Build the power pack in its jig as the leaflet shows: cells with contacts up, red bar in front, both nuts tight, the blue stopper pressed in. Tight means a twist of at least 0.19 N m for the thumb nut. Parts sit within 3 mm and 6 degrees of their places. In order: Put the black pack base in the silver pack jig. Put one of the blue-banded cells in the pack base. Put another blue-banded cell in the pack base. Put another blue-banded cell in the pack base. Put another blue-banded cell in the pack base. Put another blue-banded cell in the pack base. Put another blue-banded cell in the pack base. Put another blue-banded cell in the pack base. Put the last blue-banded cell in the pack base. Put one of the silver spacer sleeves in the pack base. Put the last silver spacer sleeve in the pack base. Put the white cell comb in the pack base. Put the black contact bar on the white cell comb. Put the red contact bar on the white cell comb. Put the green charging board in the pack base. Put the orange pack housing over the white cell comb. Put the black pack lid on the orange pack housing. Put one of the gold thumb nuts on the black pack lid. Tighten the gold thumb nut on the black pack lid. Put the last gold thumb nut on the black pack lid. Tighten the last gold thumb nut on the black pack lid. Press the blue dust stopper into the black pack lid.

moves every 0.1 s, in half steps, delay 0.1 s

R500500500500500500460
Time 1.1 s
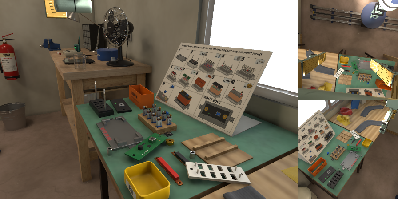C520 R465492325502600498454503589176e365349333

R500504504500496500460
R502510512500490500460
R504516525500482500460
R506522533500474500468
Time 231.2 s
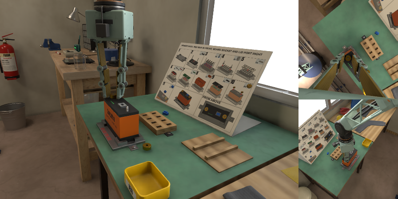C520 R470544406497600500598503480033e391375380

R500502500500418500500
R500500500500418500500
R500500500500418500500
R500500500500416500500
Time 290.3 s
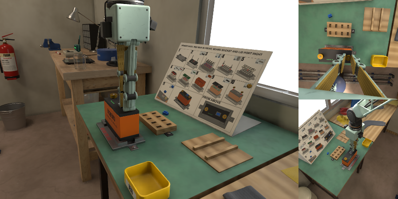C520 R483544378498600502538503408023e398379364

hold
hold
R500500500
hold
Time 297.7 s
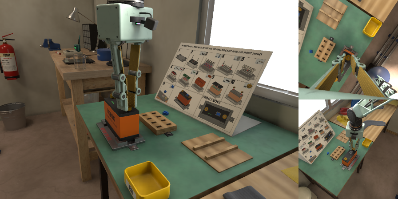C520 R481543378502600503431503428023e398378364

R500500500500578500500
R499500498500576500500
R499500498500576500500
R500500500500578500500
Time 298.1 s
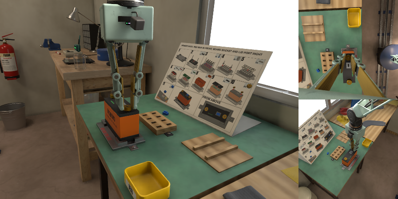C520 R481543379503600501403503478023e398378364

R500500500500578500500
R501500502500576500500
R501500502500576500500
R501500502500578500500
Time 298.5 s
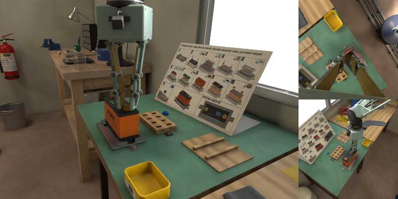C520 R481543380503600499406503534023e398378364

R500500500500578500500
R500500500500578500500
R500500500500578500500
R498500501500578500500
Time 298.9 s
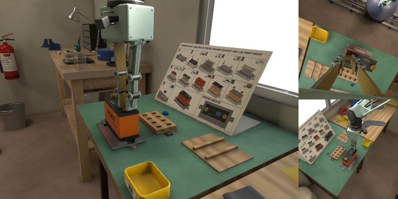C520 R481543381502600498440503580023e398379364

R498500501500580500500
R498500501500580500500
R498500501502580499500
R499500503502574499500
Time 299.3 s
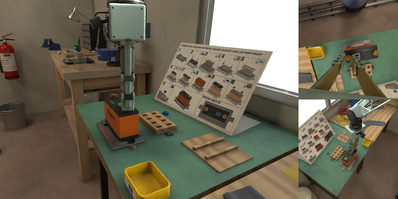C520 R482543381501600496492504600024e398378364

R501500502501564502500
R501500502501550502500
R500500500500536500500
R498500501502522499500
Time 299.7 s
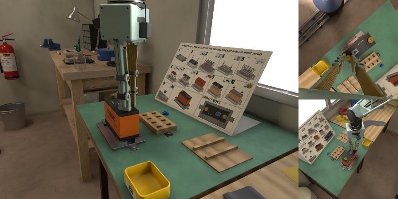C520 R483543381499600497538504593023e398379364

R501500502
hold
hold
R501500502499512498500
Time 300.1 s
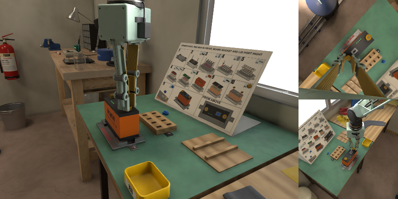C520 R483543381499600497546503589023e398379364

R501500502499526498500
R500500500500542500500
R500500500502556499500
R500500500502566499500
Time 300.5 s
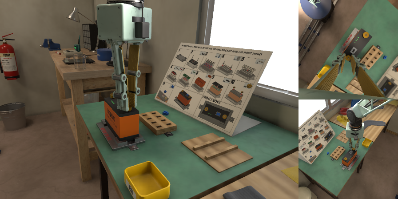C520 R483543381499600497560504580024e398378364

R501500502500570500500
R501500502500570500500
R501500502500574500500
R500500500500576500500
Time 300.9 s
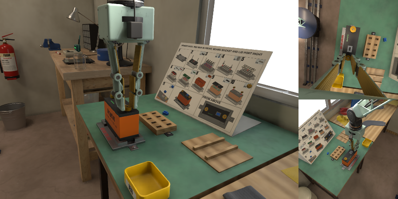C520 R484543381497600498591503541024e398378364

R500500500500574500500
R500500500500574500500
R502500499502574499500
R502500499500574500500
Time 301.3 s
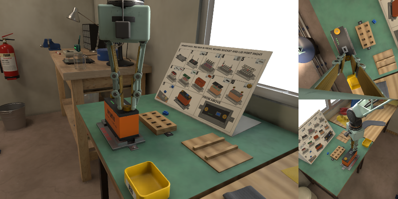C520 R484543380497600499599503488024e398379364

R500500500500574500500
R501500502500574500500
R500500500499572498500
R500500500500568500500
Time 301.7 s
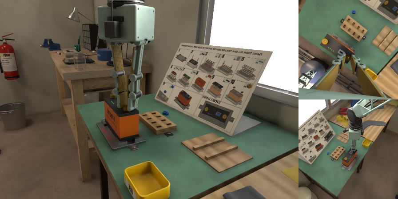C520 R484543379497600501579503439023e398379364

R500500500500560500500
R500500500500548500500
R498500501500534500500
R498500501500518500500
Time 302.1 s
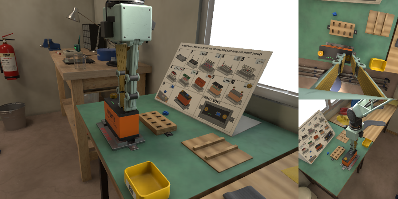C520 R484543379498600502546503411023e398379364

hold
hold
R500500500500500500515
R500500500500500500511
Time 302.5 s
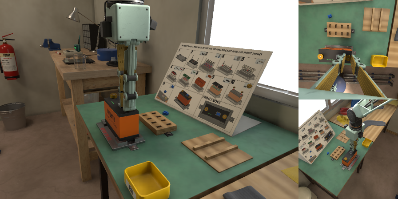C520 R483543378498600502538503407023e398378364

hold
hold
hold
hold
R500500500500486500500
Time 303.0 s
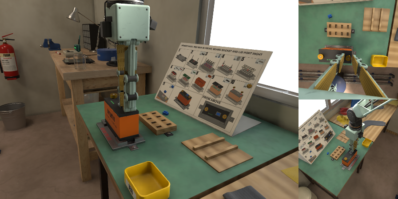C520 R483543378498600502538503407034e398378364

R498500501500470500500
R498500501500452500500
R500500500500440500500
R500500500500428500500
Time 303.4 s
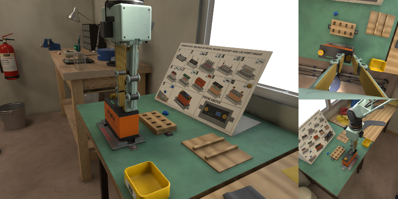C520 R483543379498600502556503417034e398378364

R500500500500422500500
R500500500500420500500
R502500499500418500500
R502500499500416500500
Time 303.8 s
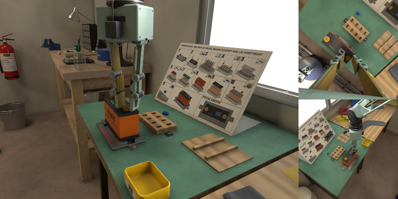C520 R484543380497600501591503459034e398378364

R500500500500416500500
R500500500500418500500
R500500500500420500500
R500500500500422500500
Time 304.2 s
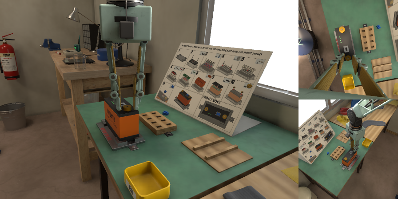C520 R484543381498600499598503520034e398378364

R500500500500432500500
R500500500498448501500
R500500500498464501500
R501500502500476500500
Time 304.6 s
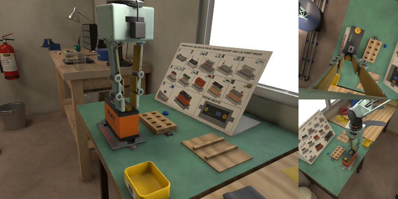C520 R483543381498600498576503565034e398378364

R500500500500486500500
R500502500
R500504500
R500504500
